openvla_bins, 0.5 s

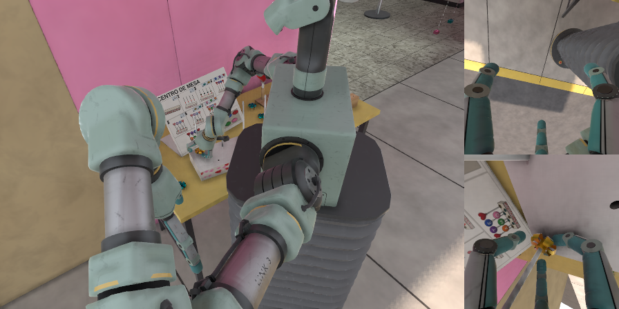R -147 -21 1404, -35 38 86, -31 82 -49, 53, tips 0 -38 147, 24 13 143, -33 19 146. L -117 136 522, 4 75 66, 20 -66 73, 142, tips 0 82 147, 71 -41 147, -71 -41 147. Base. Camera 988, -4 -75 -66

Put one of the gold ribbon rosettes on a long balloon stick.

137 120 109 129 127 128 137 128 128 128 135 132 128 128 128 128 128 128 128 128 128 128 255 128 128 128 128 128 128 128 128 128 128 128 128
